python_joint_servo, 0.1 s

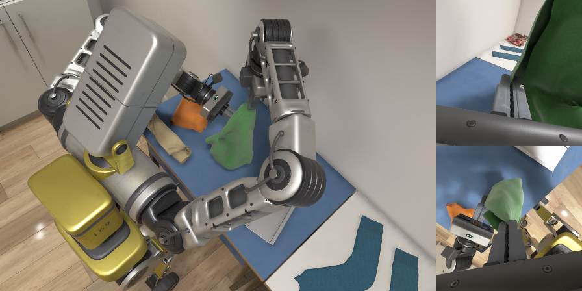R joints 153 27 -122 89 -37 97 89, 380 -140 1202, 0 0 -100, -64 -77 0, 2. L joints 95 33 -106 110 -134 -5 43, 428 -102 1035, 17 -97 -18, -99 -17 0, 2. Torso joints 369. Base. Camera -84 -361 1789, 45 28 -85, 67 -73 11
right.servo_j([2.674, 0.478, -2.135, 1.556, -0.654, 1.690, 1.545])
right.gripper.move(0.002)
left.servo_j([1.663, 0.572, -1.849, 1.922, -2.343, -0.086, 0.757])
left.gripper.move(0.002)
torso.move(0.369)
base.move(0.000, 0.000, 0.000)

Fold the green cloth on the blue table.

right.gripper.move(0.005)
left.gripper.move(0.003)
